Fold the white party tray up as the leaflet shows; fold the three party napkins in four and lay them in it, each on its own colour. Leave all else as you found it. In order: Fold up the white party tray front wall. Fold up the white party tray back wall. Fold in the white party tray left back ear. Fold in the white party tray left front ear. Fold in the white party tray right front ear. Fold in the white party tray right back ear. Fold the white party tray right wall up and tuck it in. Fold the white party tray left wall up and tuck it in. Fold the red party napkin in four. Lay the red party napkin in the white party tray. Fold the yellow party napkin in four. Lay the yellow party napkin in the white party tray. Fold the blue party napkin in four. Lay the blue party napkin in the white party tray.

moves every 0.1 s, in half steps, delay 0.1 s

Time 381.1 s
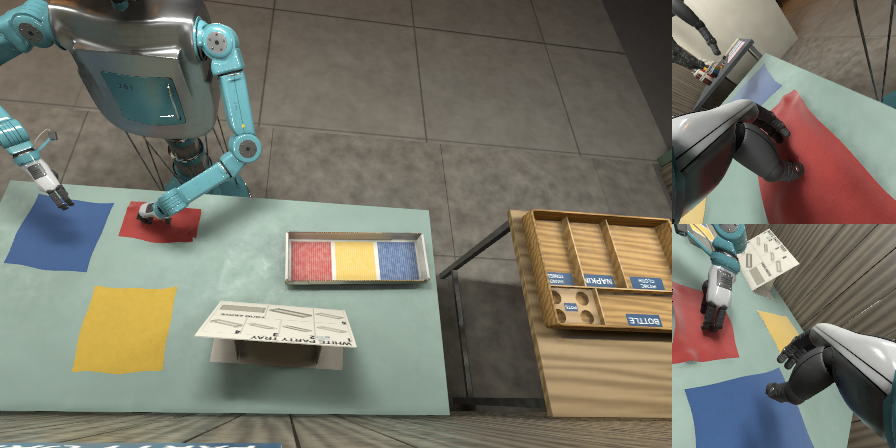C564 R321778393510599486555483419035t515522624i521572625m504572625e253728471 L379815394499600500600501492044t515483624i521424626m504424625e457750433

Lt500495500i500505500m500505500
Lt500495500i500505500m500505500
Lt500495500i500506500m500505500
Lt500495500i500506500m500505500
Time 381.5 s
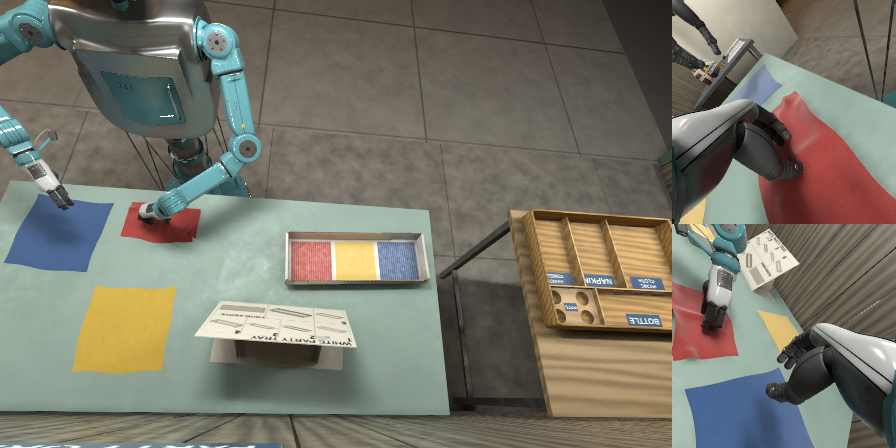C564 R321778393510598486555483419035t515522624i521572625m504572625e253728471 L379815394499600500600501492034t515480625i521431626m504431625e457750433

Lt500494500i500506500m500505500
Lt501494500i500506500m500505500
Lt501494500i500506500m500505500
Lt501494500i500506500m500505500
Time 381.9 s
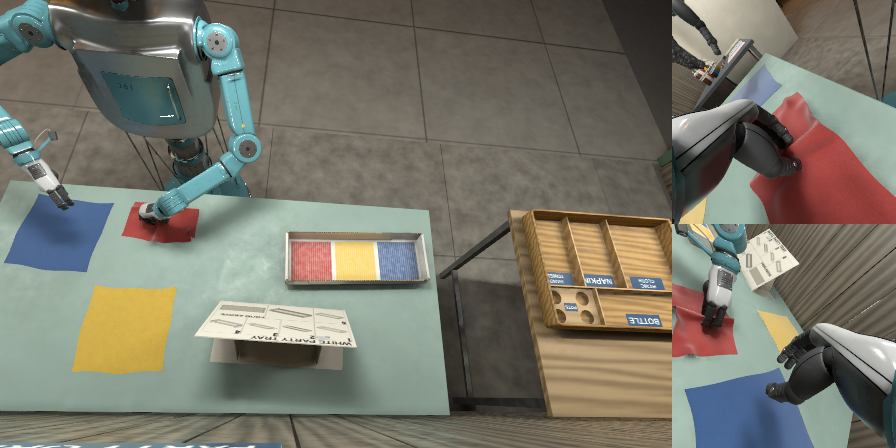C564 R321778393510598486555483419035t515522624i521572625m504572625e253728471 L379815394499600500600501492024t514476625i521437626m504437625e457750433

Lt500494500i500507500m500505500
Lt500494500i500507500m500506500
Lt500494500i500507500m500506500
Lt501493500i500508499m500506500
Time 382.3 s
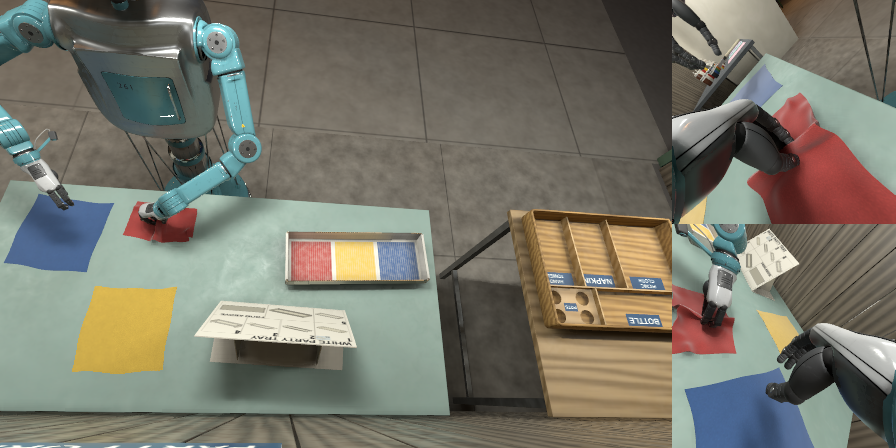C564 R321778393510598486555483419035t515522624i521572625m504572625e252728471 L379815394498600500600502491011t515470625i521444626m504443626e457750433

Lt501492499i500508498m500506499
Lt501497499m500506499
Li500502499m500507499
Lt501492498i499503499m500501499
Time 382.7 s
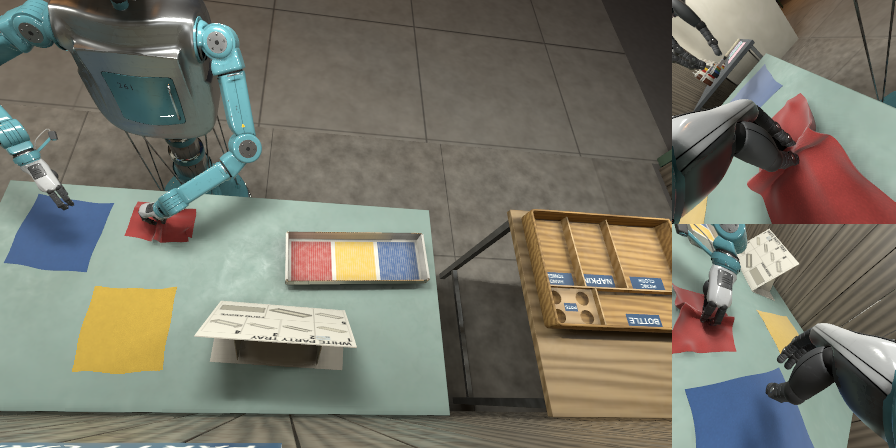C564 R321778393510598486555483419035t515522624i521572625m504572625e253727471 L379814394498600499600502492004t514469626i522450625m504448626e457750433

Lt501487497i499504498m500501498
Lt501484496i499505498m500502498
hold
hold
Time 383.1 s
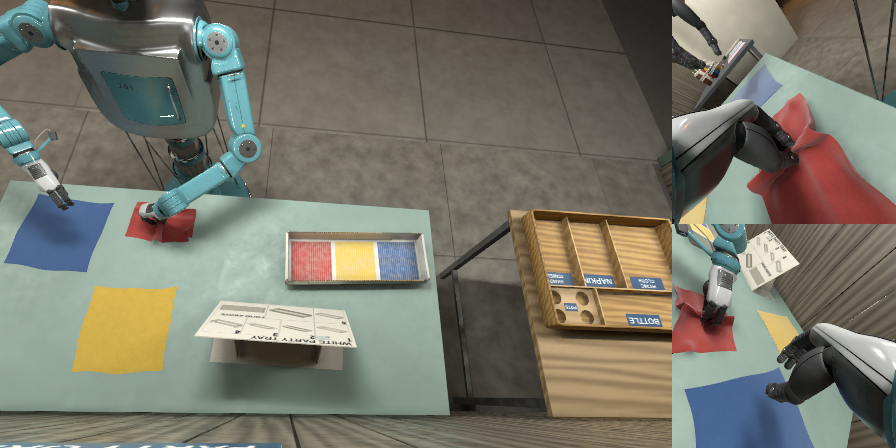C564 R321778393510599486555483419035t515522624i521572625m504572625e253727471 L379815394499600500600501492003t514468625i521451625m504449625e457750433

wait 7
L500504502
L500500502
L500492502
L500482500t502488497
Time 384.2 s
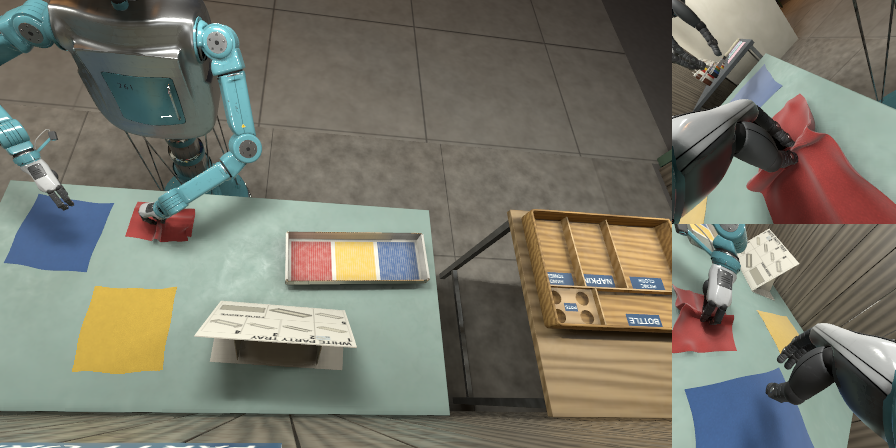C564 R321778393510599486555483419035t515522624i521572625m504572625e252728471 L379814394499600500600501491001t514466625i521451625m504449625e457750433

L500476500
L500476500500500502500
L500476498
L500476498
